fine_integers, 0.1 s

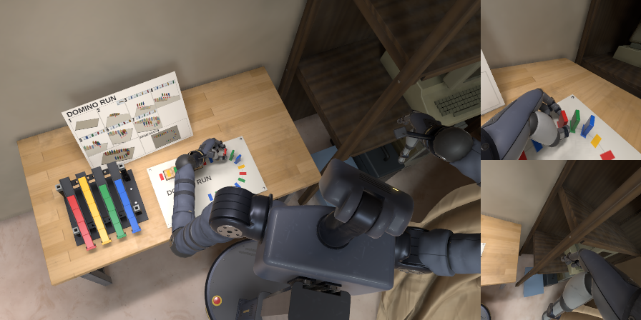R 350 -176 586, 0 0 -100, 100 0 0, 96, tips 15 -12 123, 21 106 124, 4 106 125, -13 107 122, -28 104 102. L 448 297 31, 14 -69 -71, -98 -20 1, 9, tips 16 -30 124, 15 -65 125, 6 -45 63, -10 -43 56, -22 -42 51. Base. Camera -185 245 1470, 39 -1 -92, 19 -98 9
34993,-17580,58609,-22214,-22212,1,9600,1495,-1206,12306,2111,10566,12424,395,10634,12532,-1255,10671,12162,-2816,10437,10222,44820,29699,3104,19602,-15972,8001,935,1551,-3032,12392,1515,-6482,12485,649,-4453,6278,-997,-4333,5569,-2174,-4190,5106,0,0,0

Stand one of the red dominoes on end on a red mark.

34991,-17543,58613,-22214,-22213,2,9600,1492,-1200,12307,2112,10562,12425,393,10631,12533,-1256,10666,12164,-2816,10434,10224,44813,29750,2987,19612,-15972,7985,0,1473,-3031,12393,1520,-6382,12483,649,-4456,6271,-1010,-4363,5545,-2107,-4104,5187,0,3,1
